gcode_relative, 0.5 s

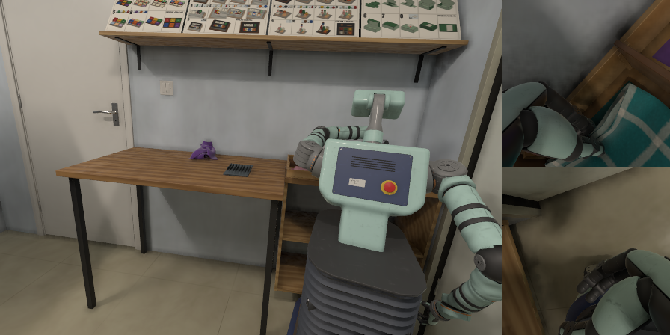R 133 -264 398, 78 55 -31, -15 -31 -94, 33, tips 13 16 104, 18 62 105, 3 62 105. L 662 -36 830, -18 -4 -98, -96 -20 18, 0, tips 11 -32 106, 16 -44 106, 3 -45 106. Base. Camera -860 107 1158, 91 33 -27, 35 -93 6

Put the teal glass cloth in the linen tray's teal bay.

T2 G91 G1 X-12.4 Y-1.4 Z-1.5 A0.5 B-1.7 C-0.1 S17.7
T2 M100 (thumb) -0.1 19.2 2.2
T2 M100 (index) 1.2 -17.8 1.3
T2 M100 (middle) -0.2 -13.3 1.0
